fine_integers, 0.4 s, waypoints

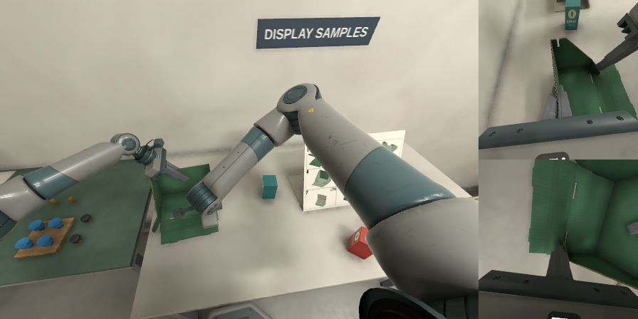R 502 25 33, 35 0 -94, 94 4 35, 0. L 654 112 94, 2 -57 -82, -100 -4 0, 2. Base. Head -11 45. Camera 137 -14 682, 69 -14 -71, -20 -98 0
50248,2459,3341,19887,20646,3610,0,65419,11162,9378,19107,-18395,6038,231,0,0,0,-1997,7797

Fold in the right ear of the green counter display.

53650,2914,3159,19014,19772,5043,0,65418,11096,9364,19165,-18357,6074,0,2,-17,0,-1979,7794
